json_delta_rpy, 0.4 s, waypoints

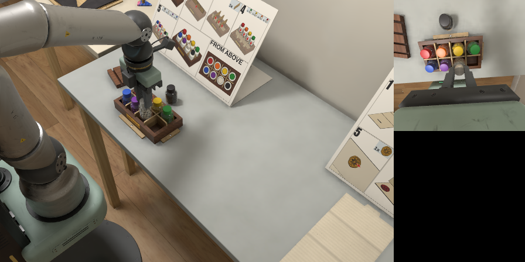R 334 -19 898, 0 0 -100, 0 -100 0, 23. Base. Camera -57 -635 1624, 44 47 -76, 73 -68 1

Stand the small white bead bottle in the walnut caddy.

{"arm": {"position": {"x": 0.1, "y": 0.2, "z": -22.7}, "rotation": {"roll": -0.1, "pitch": -0.1, "yaw": 0.0}, "grip": 0.00}, "base": {"forward": 0.0, "left": 0.2, "turn_left": 0.0}}
